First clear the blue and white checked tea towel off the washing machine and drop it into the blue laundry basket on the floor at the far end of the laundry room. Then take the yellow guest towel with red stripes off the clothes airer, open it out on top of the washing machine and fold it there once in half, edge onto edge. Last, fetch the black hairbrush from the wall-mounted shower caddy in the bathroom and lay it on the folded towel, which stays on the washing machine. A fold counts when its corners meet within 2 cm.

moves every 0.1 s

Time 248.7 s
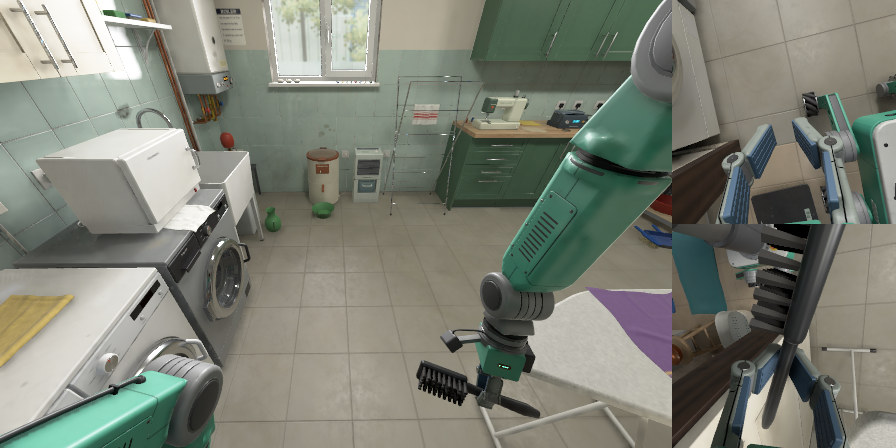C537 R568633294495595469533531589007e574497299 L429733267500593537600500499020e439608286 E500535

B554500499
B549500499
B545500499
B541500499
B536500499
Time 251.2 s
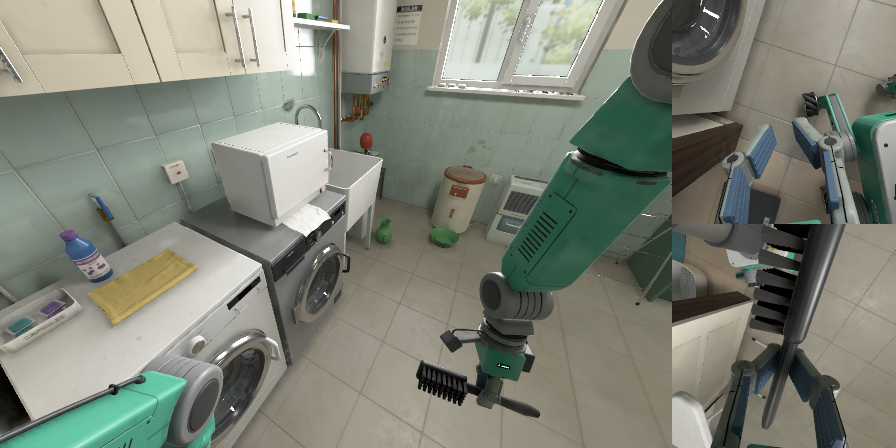C537 R568633294495595469533531589007e571497302 L429733267500593537600500499020e437608285 E500535

B515501563
B512501555
B510501545
B508500535
B506500523
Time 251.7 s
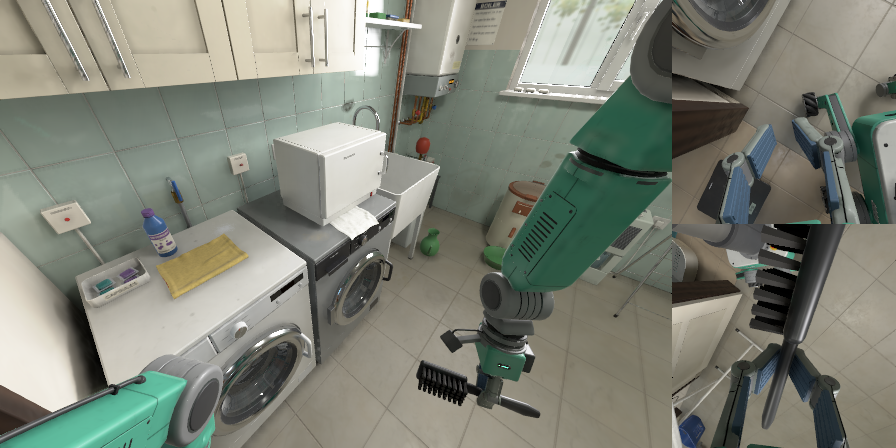C537 R568633294496595469533531589007e574497299 L429733267501593537600500499020e439608286 E500535

B503500511
B501500507
B502501512
B505501523
B509502535
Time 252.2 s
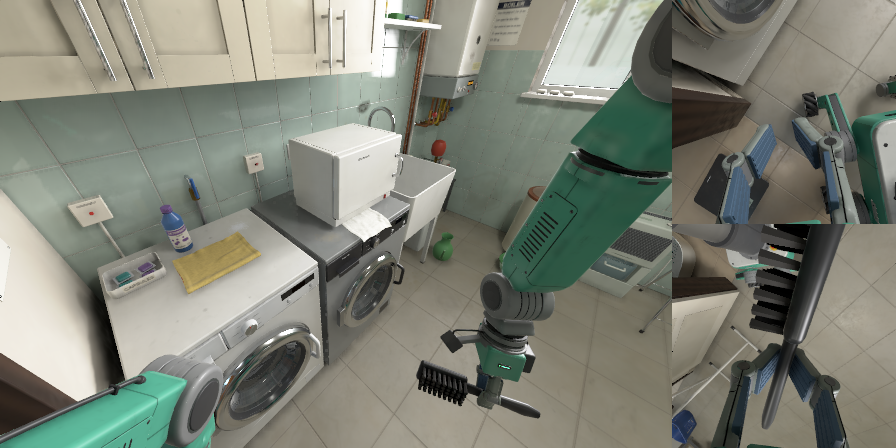C537 R568633294495595469533531589007e573498300 L429732268500593537600500499020e438608287 E500535

B511503546
B513504555
B515503563
B517504571
B517504576
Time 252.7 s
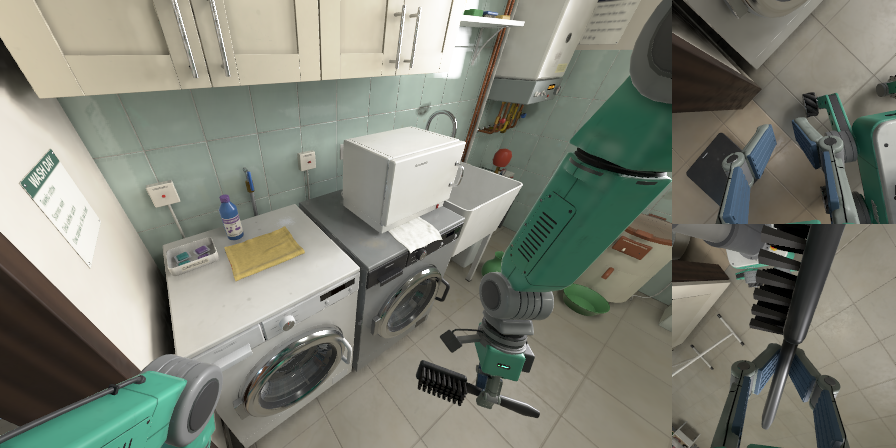C537 R568633294495595469533531589007e573498300 L429733268500593537600500499020e438608286 E500535

B518505579
B519505580
B519505580
B518504577
B517504574
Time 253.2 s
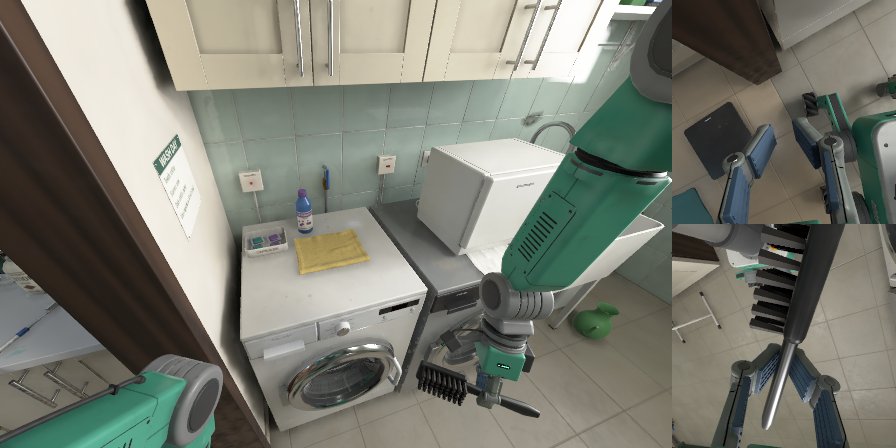C537 R568633294495595469533531589007e573497299 L429733267500593537600500499020e439608286 E500535

B516504568
B514504561
B512503552
B510502542
B507502531
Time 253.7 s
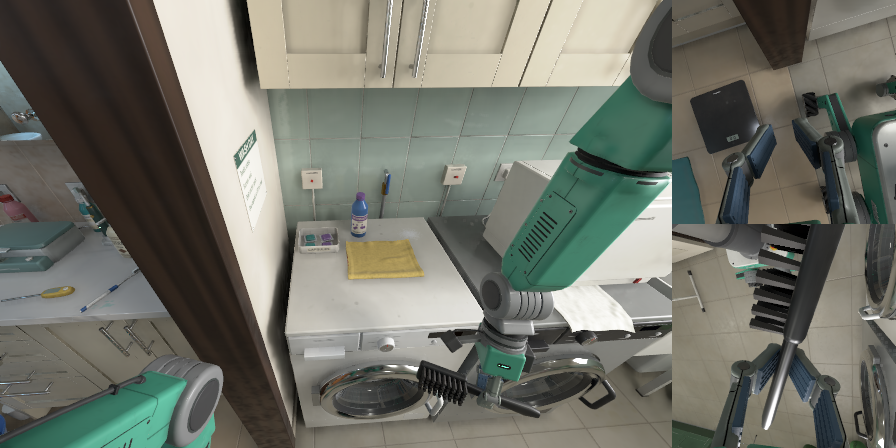C537 R568633294496595469533531589007e574497299 L430733267501593537600500499020e439608286 E500535

B504501520
hold
hold
hold
hold
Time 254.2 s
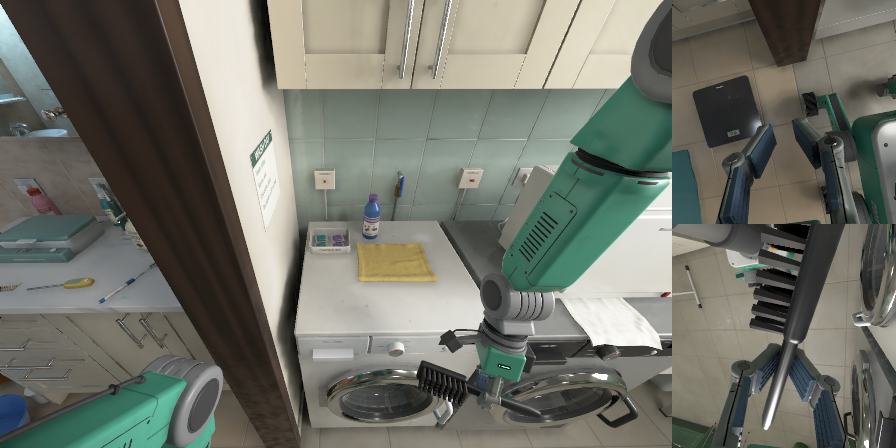C537 R568633294495595469533531589007e574497300 L429733267501593537600500499020e439608286 E500535

hold
hold
R498499509504499500500
R496500520508497499500
R493500531512496498500
